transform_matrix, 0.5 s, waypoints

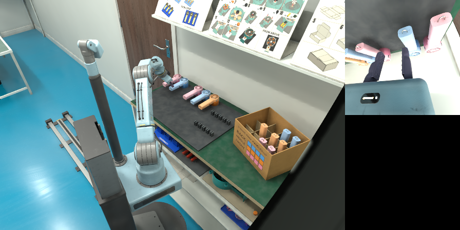R 454 560 109, 44 3 -90, -6 100 1, 41. Base. Camera -178 -881 1085, 32 71 -63, 89 -46 -7
matrix: -0.896 -0.062 0.440 0.454 -0.053 0.998 0.034 0.560 -0.442 0.007 -0.897 0.109; gripper: 0.041
base: 0.000 0.000 0.000

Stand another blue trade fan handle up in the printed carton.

matrix: -0.863 -0.210 0.459 0.446 -0.186 0.978 0.099 0.592 -0.470 0.000 -0.883 0.100
